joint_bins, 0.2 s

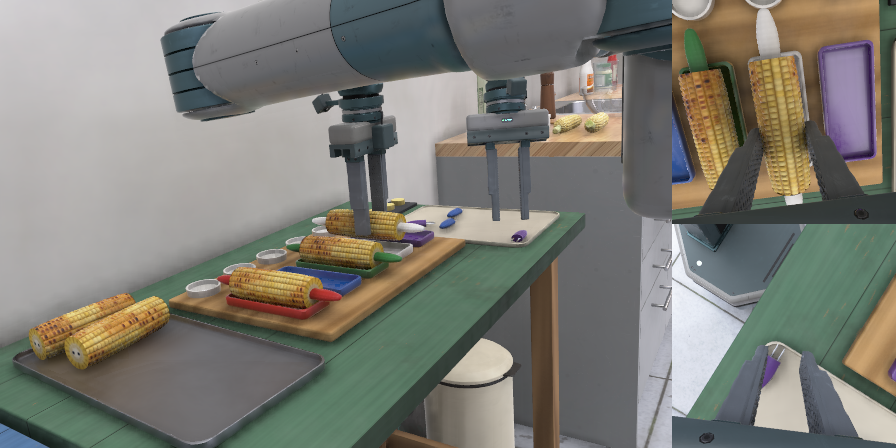R joints 82 75 -93 137 -88 75 126, 370 -307 55, -10 23 -97, 91 40 0, 34. L joints 85 -2 -90 86 -95 90 88, 544 -150 70, 0 0 -100, 0 -100 0, 44. Torso joints 704. Base. Camera 23 654 321, 57 -78 -25, -82 -57 -10

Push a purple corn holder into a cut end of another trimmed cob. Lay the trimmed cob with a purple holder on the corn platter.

122 141 129 133 118 119 160 68 127 128 127 128 127 127 128 68 128 128 128 128
